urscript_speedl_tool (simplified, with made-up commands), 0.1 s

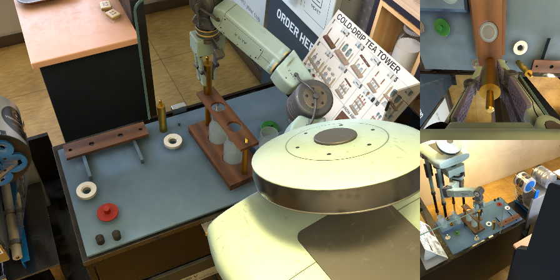R -6 870 1041, 0 100 1, -91 1 -42, 24. Base. Camera 1111, 0 74 67, 100 0 0

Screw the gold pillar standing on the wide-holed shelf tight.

speedl(in_tool([0.000, 0.000, 0.000, -0.02, 0.00, 2.22]), a=5)
rq_move(228)
set_base([0.000, 0.000, 0.00])
